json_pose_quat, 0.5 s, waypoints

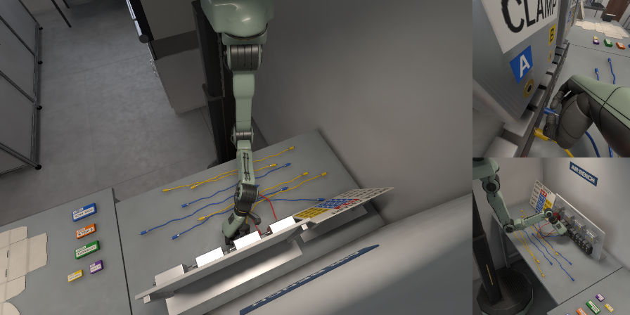R 584 -207 914, 43 20 -88, 4 -98 -21, 4, tips 22 41 128, 24 73 132, 8 54 75, -14 52 67. Base. Camera 731 -271 1968, -46 16 -87, 36 93 -1
{"arm": {"position": [0.584, -0.207, 0.914], "rotation": [0.106, -0.969, 0.003, -0.222], "gripper": 0.004, "thumb": [0.022, 0.041, 0.128], "index": [0.024, 0.073, 0.132], "middle": [0.008, 0.054, 0.075], "ring": [-0.014, 0.052, 0.067]}, "base": [0.000, 0.000, 0.000]}

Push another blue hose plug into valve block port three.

{"arm": {"position": [0.574, -0.210, 0.928], "gripper": 0.006, "thumb": [0.022, 0.039, 0.128], "index": [0.024, 0.074, 0.131], "middle": [0.008, 0.053, 0.087], "ring": [-0.013, 0.048, 0.079]}}
